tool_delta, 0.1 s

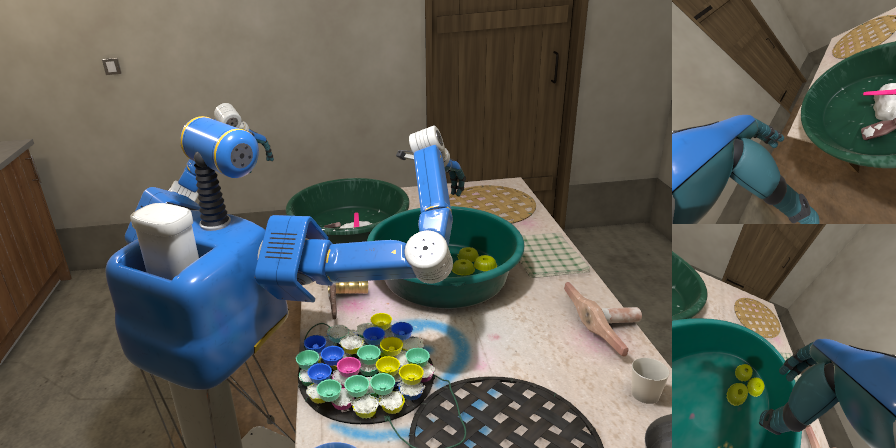R 254 715 1524, 2 100 1, 71 -2 70, 58, tips 15 11 124, 21 84 126, 4 84 125. L -322 730 1926, 0 100 0, -52 0 -85, 96, tips 15 12 123, 21 -106 124, 4 -106 125. Base. Camera 1007, -4 45 89, 100 8 0

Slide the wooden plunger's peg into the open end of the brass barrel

R448503508499499511486t500507499i500495500m500498500 L500500500500500500500 B500500500
